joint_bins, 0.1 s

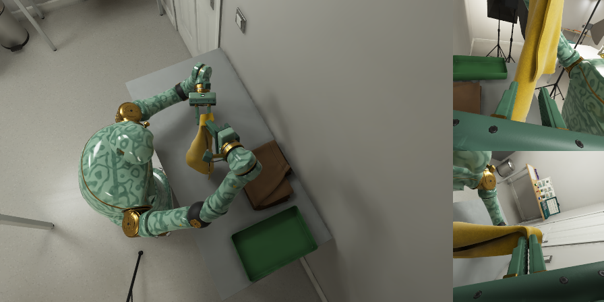R joints 141 10 -47 42 -81 123 -158, 462 -12 1366, -35 86 -37, 0 40 92, 5. L joints 82 29 -11 110 152 -106 18, 458 108 1138, -13 -96 -26, -99 14 -1, 34. Torso joints 151. Base. Camera 391 -391 2224, 12 31 -94, 98 -19 6

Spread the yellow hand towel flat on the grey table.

128 128 128 128 128 128 128 10 128 127 127 128 127 129 128 78 128 128 128 128
